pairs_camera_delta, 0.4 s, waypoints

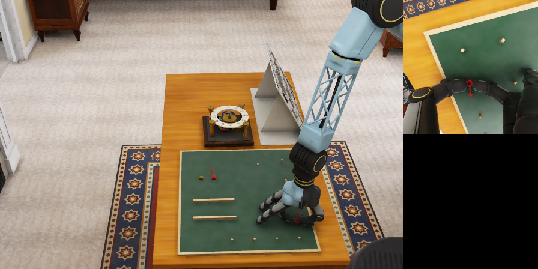R 305 282 1581, -1 79 61, -97 -17 20, 10, tips 0 -20 157, 30 115 165, 0 13 159, -30 114 165. Camera 1205, -1 -79 -61

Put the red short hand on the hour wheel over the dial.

position x=+0 y=-15 z=-10 grip=-10 thumb thumb_x=+0 thumb_y=+3 thumb_z=-1 index index_x=+0 index_y=-12 index_z=+7 middle middle_x=+0 middle_y=-4 middle_z=-1 ring ring_x=+0 ring_y=-12 ring_z=+7
